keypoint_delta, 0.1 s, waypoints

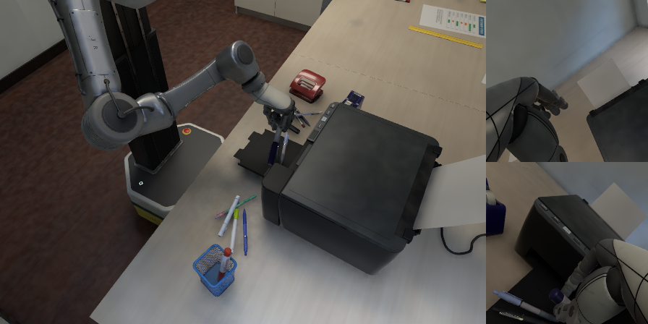R 104 685 653, 7 99 -10, 93 -11 -36, 3, tips 16 38 134, 17 65 136, 7 49 68, -11 47 61. L 250 265 676, 0 100 0, -88 0 48, 104, tips 9 10 133, 25 -112 135, 6 -113 135, -11 -113 131. Camera 829, 0 79 61, 100 0 0

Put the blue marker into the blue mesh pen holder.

R499500500505499498497500501t500504498i500495498m500500501r500499500 L501500501499501500499500500
